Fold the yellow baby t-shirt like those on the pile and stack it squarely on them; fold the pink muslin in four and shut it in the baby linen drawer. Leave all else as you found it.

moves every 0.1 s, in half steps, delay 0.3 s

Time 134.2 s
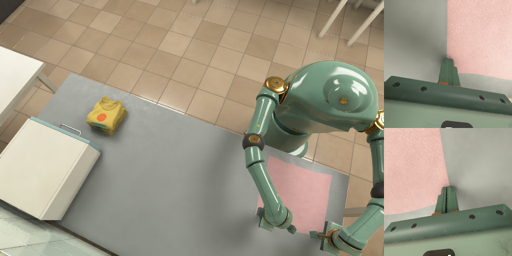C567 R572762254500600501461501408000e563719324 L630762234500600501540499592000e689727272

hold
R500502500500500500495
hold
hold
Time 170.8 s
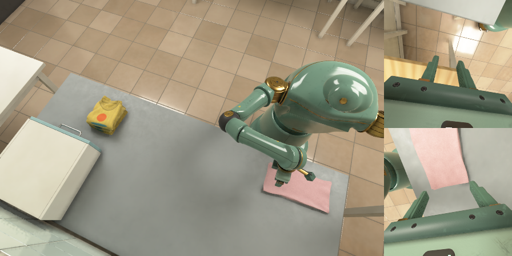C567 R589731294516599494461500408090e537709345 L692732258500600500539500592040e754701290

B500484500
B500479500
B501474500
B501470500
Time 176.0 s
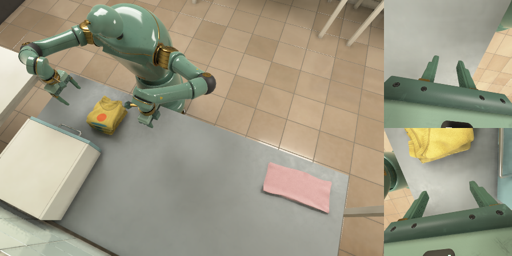C567 R349731393516599494460500408090e297709445 L451732357500600500540500592040e513701388

R507524495499500498500
R509526494499500496500
R510528494499500496500
R510530494499500496500
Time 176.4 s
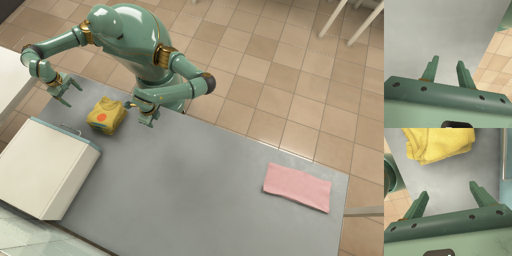C567 R350735392517598493460501408090e297712444 L451732357500600500540500592040e513701388

R510534494499500496500
R512534493497500497500
R513534495497500497500
R513536495499500496500
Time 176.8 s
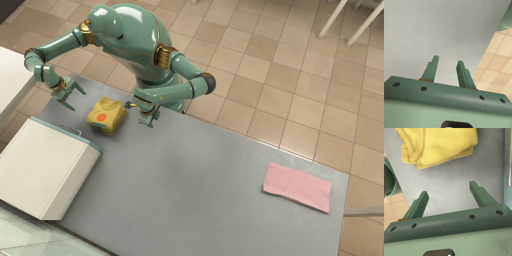C567 R352742390520598492460501408090e297717443 L451732357500600500540500592040e513701388

R513538495499500496500
R515538494499498496500
R513538495
R511540496499500498500
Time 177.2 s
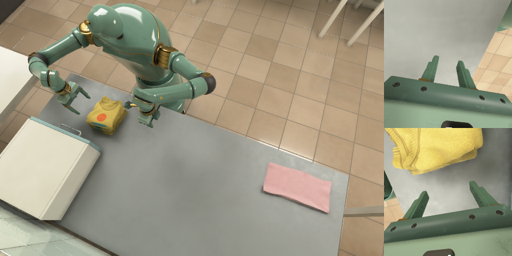C567 R354751389522597491460500408090e298726442 L451732357500600500540500592040e513701388

R513534495
R516524496499500498500
R517514495
R519506493
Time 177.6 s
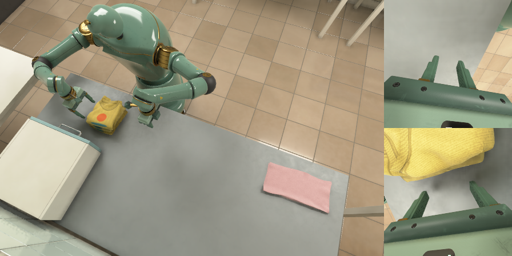C567 R357758387523597491461501408090e298730442 L451732357500600500540500592040e513701388

R519502493
R517500493
R512498497
hold
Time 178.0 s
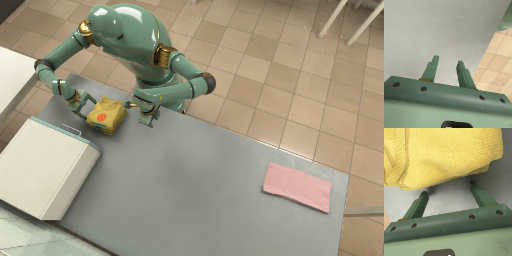C567 R361761386524597491461501408090e300733440 L451732357500600500540500592040e513701388

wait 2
R503500501
R506500498
R507500497
R506498500
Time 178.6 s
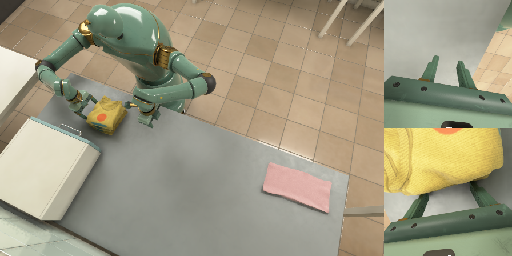C567 R362761385524597490461501408090e302733438 L451732357500600500540500592040e513701388

R504498500
hold
hold
hold
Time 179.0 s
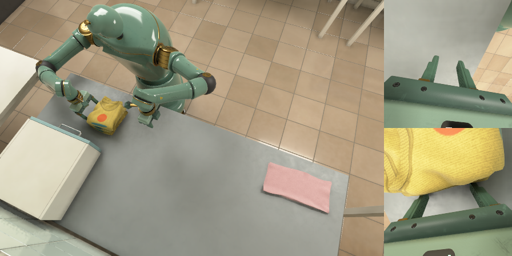C567 R364762384524597491461501408090e303733437 L451732357500600500540500592040e513701388

R503498501
R506498500
R508498499
R507500497
hold
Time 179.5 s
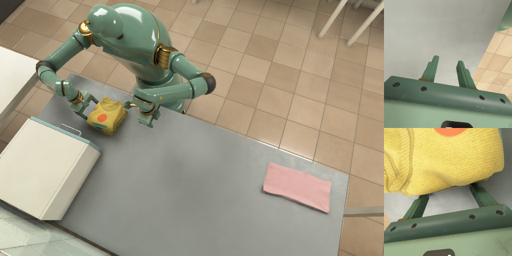C567 R364761384524597490461501408090e303733437 L451732357500600500540500592040e513701388

hold
R501498502
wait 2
R504498499
R507498497
R514498497
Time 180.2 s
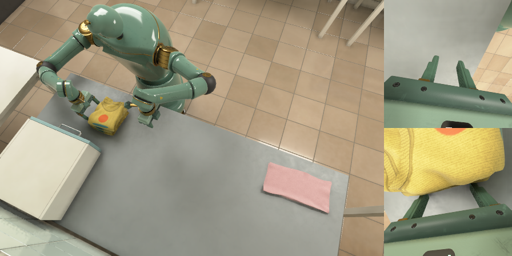C567 R365762384524597491461501408090e304733436 L451732357500600500540500592040e513701388

R516498496
R517498495
R519500493
R520500492
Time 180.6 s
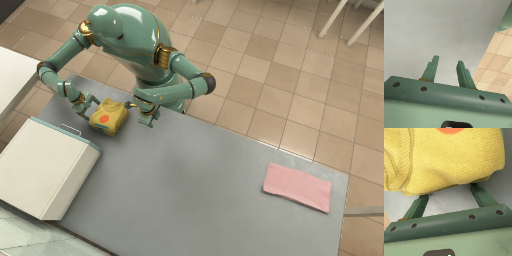C567 R367761383524597491461501408090e305733435 L451732357500600500540500592040e513701388

R523500493
R525498492
R527498492
R526500490
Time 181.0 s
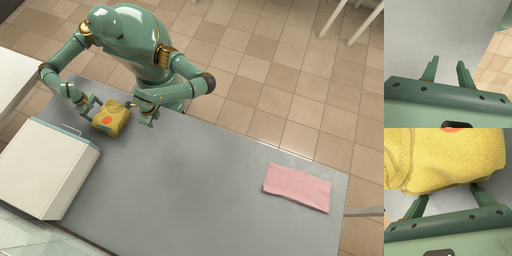C567 R371761382524597491461501408090e308733433 L451732357500600500540500592040e513701388

R527500492
R529500491
R529500491
R528498489
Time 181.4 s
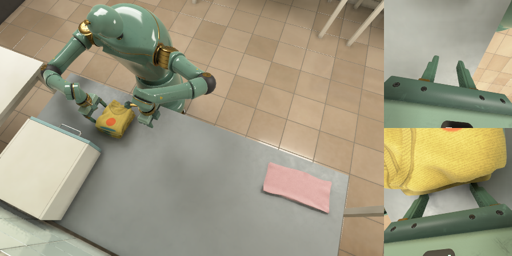C567 R376761380524597491461501408090e312732430 L451732357500600500540500592040e513701388

R528498489
R530498488
R530498488
R529498491
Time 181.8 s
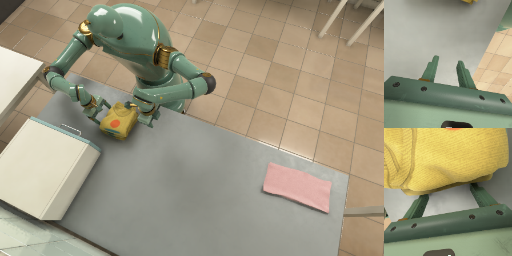C567 R382761377524597491461501408090e317732426 L451732357500600500540500592040e513701388

R529500491
R529500491
R529500491
R526500490
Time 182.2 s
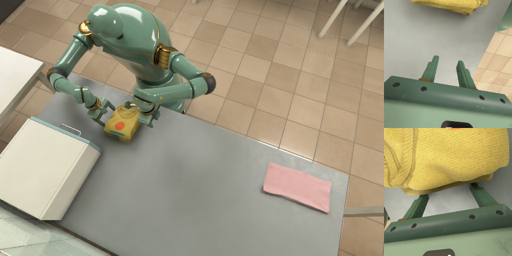C567 R388761375524597491461501408090e322731423 L451732357500600500540500592040e513701388

R524498490
R525498492
R523498493
R521500494
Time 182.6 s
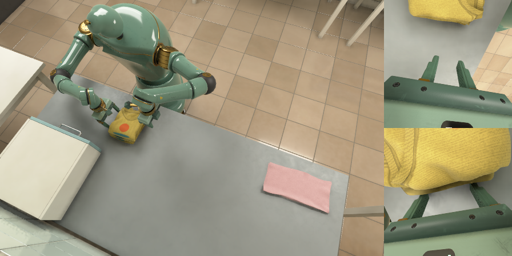C567 R394762372524597491461501408090e328731421 L451732357500600500540500592040e513701388

R519498493
R519500493
R517500493
R514500497
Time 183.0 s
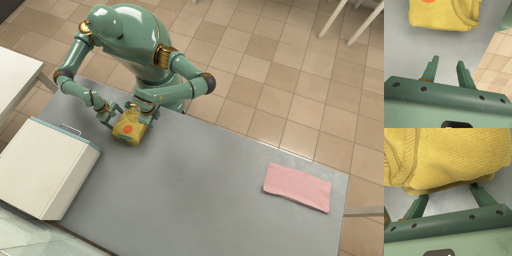C567 R398761370524597490461500408090e332730419 L451732357500600500540500592040e513701388

R512500497
hold
hold
R500498500
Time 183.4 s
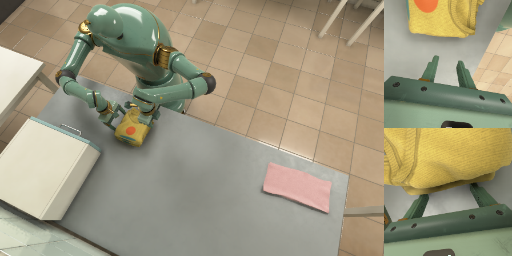C567 R402761369524597491461501408090e336729418 L451732357500600500540500592040e513701388

hold
R499498503500500500503
R491492506
R482486509500500500493
R475480512
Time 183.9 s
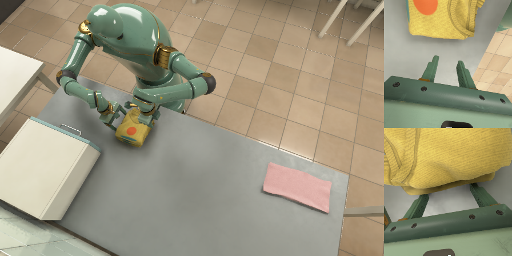C567 R402761369524597490461500408090e337729418 L451732357500600500540500592040e513701388

R470478512500500500496
R468476513499502503500
R468474513496502506495
R466470511495500509500
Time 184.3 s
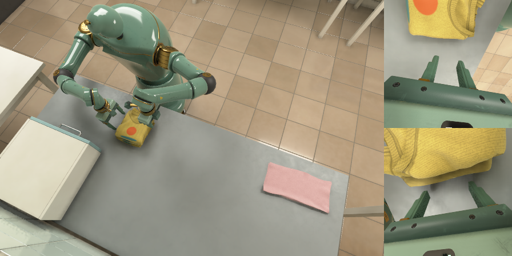C567 R398759370524597490461500408081e333728419 L451732357500600500540500592040e513701388

R462468508493500509494
R461466505493502509500
R460464503492502512494
R461466500492502512500
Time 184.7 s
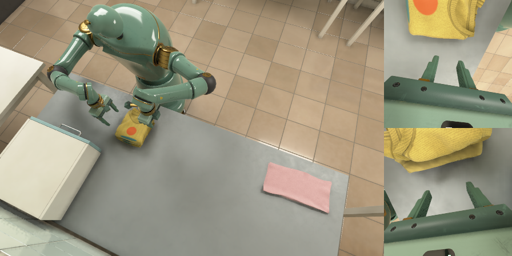C567 R391753373520597487460496408070e328724421 L451732357500600500540500592040e513701388

R460466497492502512493
R457468494492502512500
R457472494492502512494
R457478494492500512500e484480513
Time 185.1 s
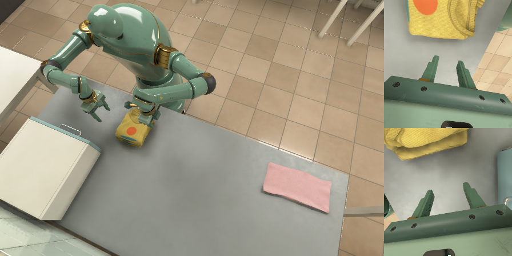C567 R383746373512597480460487409057e323717424 L451732357500600500540500592040e513701388

R456484492490500513494e485488510
R455490490490502513500
R454496488492502512495
R456496487494502511500
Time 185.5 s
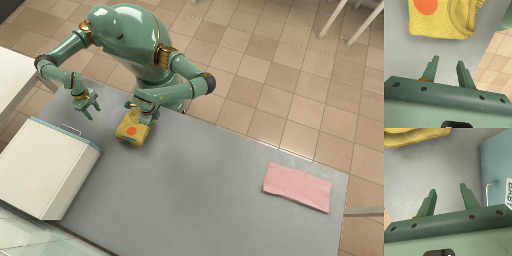C567 R373740371503597474461478411045e319712427 L451732357500600500540500592040e513701388

R455498485493502509495
R457498483493502509500
R458498480493502509496
R460496481493502509500
